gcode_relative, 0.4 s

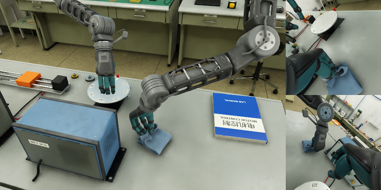R 381 -177 168, 0 0 -100, 92 39 0, 29, tips 15 25 124, 21 69 125, 4 69 125, -12 69 121. L 433 -20 37, 10 29 -95, 30 90 31, 0, tips 15 -36 126, 21 -50 126, 3 -48 125, -13 -47 122. Base. Camera 1004 160 680, -74 -25 -62, -31 95 -2

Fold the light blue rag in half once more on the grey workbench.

T1 G91 G1 X0.0 Y0.0 Z0.0 A0.0 B0.0 C0.0 S29.5
T2 G91 G1 X0.0 Y0.0 Z0.0 A0.0 B0.0 C0.0 S63.1
T2 M100 (thumb) -5.3 75.7 21.6
T2 M100 (index) 2.7 -61.7 11.2
T2 M100 (middle) -0.3 -44.8 5.6
T2 M100 (ring) 1.0 -28.9 0.0
